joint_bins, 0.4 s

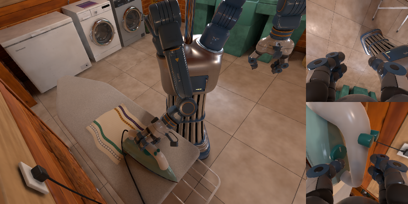R joints -14 64 -14 90 -90 59 134, 591 -255 1008, 36 -75 -56, 41 -41 82, 49, tips 0 -36 116, 15 35 118, -15 35 118. L joints -20 9 -22 120 -21 53 82, 380 230 1179, 0 0 -100, -34 -94 0, 46, tips 0 35 116, 15 -33 117, -15 -33 117. Torso joints 312. Camera 911 -173 1586, -68 -7 -73, 1 100 -10

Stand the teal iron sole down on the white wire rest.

128 128 128 128 128 128 128 81 128 135 128 128 122 128 128 122 128 128 128 128 128 128 128 128 103 128 128 128 128 128 128 128 128 128 128
